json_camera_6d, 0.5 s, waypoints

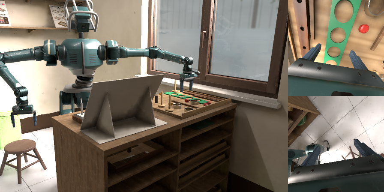R -749 178 1525, -2 97 25, -96 5 -28, 110. L 312 -47 1799, -2 97 25, -76 15 -63, 92. Base. Camera 1244, 2 -97 -25
{"right": {"position": [-0.749, 0.178, 1.525], "rotation": [0.287, 0.241, -0.927, -0.958, 0.055, -0.282], "gripper": 0.110}, "left": {"position": [0.312, -0.047, 1.799], "rotation": [0.649, 0.200, -0.734, -0.761, 0.148, -0.632], "gripper": 0.092}, "base": [0.000, 0.000, 0.000]}

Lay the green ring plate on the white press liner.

{"right": {"position": [-0.749, 0.178, 1.525], "rotation": [0.286, 0.241, -0.927, -0.958, 0.054, -0.282], "gripper": 0.110}, "left": {"position": [0.310, 0.000, 1.815], "rotation": [0.655, 0.199, -0.729, -0.755, 0.150, -0.638], "gripper": 0.092}, "base": [0.000, 0.000, 0.000]}
